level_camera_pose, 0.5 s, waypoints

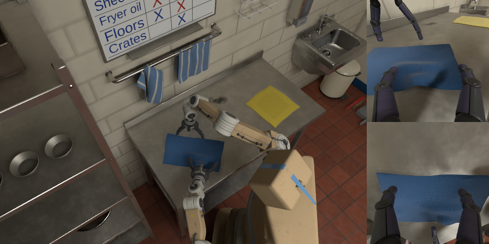R -6 1361 834, -1 100 0, 98 1 -20, 126, tips 0 -75 146, 0 74 147. L 61 1370 674, 18 42 89, 98 0 -20, 126, tips 0 74 146, 0 -74 146. Camera 2299, -3 83 56, 100 3 0
R498840459499600500598501480126t500500500i500500500 L515842419518542589598500480126t500500500i500500500

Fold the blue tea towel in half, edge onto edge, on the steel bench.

Rt500503500i500497500 L513840419518543589598500480126t500498500i500504501
